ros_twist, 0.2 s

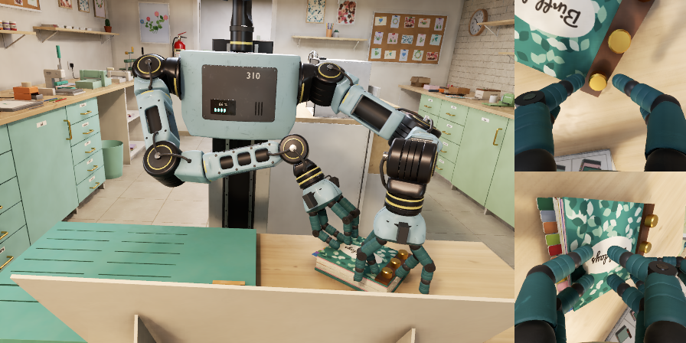R 390 248 59, 39 51 -76, 46 61 64, 14, tips 19 -15 131, 19 15 131, -19 15 131, -19 -15 131. L 516 302 57, 0 1 -100, 26 97 1, 28, tips 19 20 131, 19 -24 131, -19 -56 131, -19 56 131. Base. Camera 1062 40 441, -94 2 -33, 0 100 4

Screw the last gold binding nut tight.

right_twist: {linear: {x: 0.000, y: 0.000, z: 0.000}, angular: {x: 0.00, y: 0.00, z: 0.00}}
right_gripper: {position: 0.027}
right_thumb: {thumb_x: 0.000, thumb_y: 0.000, thumb_z: 0.000}
right_index: {index_x: 0.000, index_y: 0.000, index_z: 0.000}
right_middle: {middle_x: 0.000, middle_y: 0.000, middle_z: 0.000}
right_ring: {ring_x: 0.000, ring_y: 0.000, ring_z: 0.000}
left_twist: {linear: {x: 0.000, y: 0.000, z: 0.000}, angular: {x: 0.00, y: 0.00, z: 0.00}}
left_gripper: {position: 0.024}
left_thumb: {thumb_x: -0.002, thumb_y: -0.025, thumb_z: 0.000}
left_index: {index_x: 0.000, index_y: 0.017, index_z: 0.003}
left_middle: {middle_x: 0.000, middle_y: 0.000, middle_z: 0.000}
left_ring: {ring_x: 0.000, ring_y: 0.000, ring_z: 0.000}
cmd_vel: {linear: {x: 0.000, y: 0.000}, angular: {z: 0.00}}
